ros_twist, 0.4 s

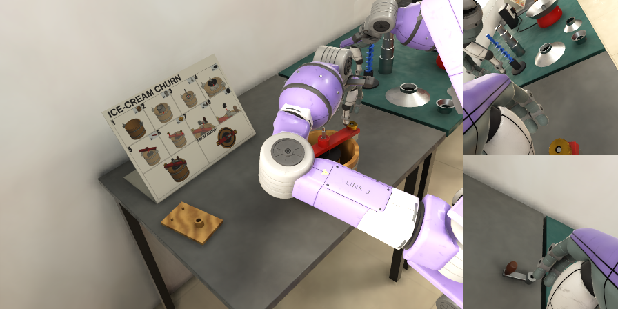R 661 -270 961, 0 0 -100, 97 -26 0, 47, tips 15 16 124, 24 77 125, 7 78 125, -10 40 66. L 505 -61 969, 0 0 -100, -34 94 0, 44, tips 14 -18 124, 24 -76 125, 6 -76 125, -10 -40 66. Base. Camera -19 678 1557, 66 -44 -61, -64 -76 -14

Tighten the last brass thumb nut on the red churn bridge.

right_twist: {linear: {x: 0.000, y: 0.000, z: 0.000}, angular: {x: 0.00, y: 0.00, z: 0.00}}
right_gripper: {position: 0.047}
right_thumb: {thumb_x: 0.000, thumb_y: 0.000, thumb_z: 0.000}
right_index: {index_x: 0.000, index_y: 0.000, index_z: 0.000}
right_middle: {middle_x: 0.000, middle_y: 0.000, middle_z: 0.000}
right_ring: {ring_x: 0.000, ring_y: 0.000, ring_z: 0.000}
left_twist: {linear: {x: -0.013, y: 0.000, z: 0.000}, angular: {x: 0.01, y: 0.00, z: 0.40}}
left_gripper: {position: 0.044}
left_thumb: {thumb_x: 0.000, thumb_y: 0.000, thumb_z: 0.000}
left_index: {index_x: 0.000, index_y: 0.000, index_z: 0.000}
left_middle: {middle_x: 0.000, middle_y: 0.000, middle_z: 0.000}
left_ring: {ring_x: 0.000, ring_y: 0.000, ring_z: 0.000}
cmd_vel: {linear: {x: 0.000, y: 0.000}, angular: {z: 0.000}}
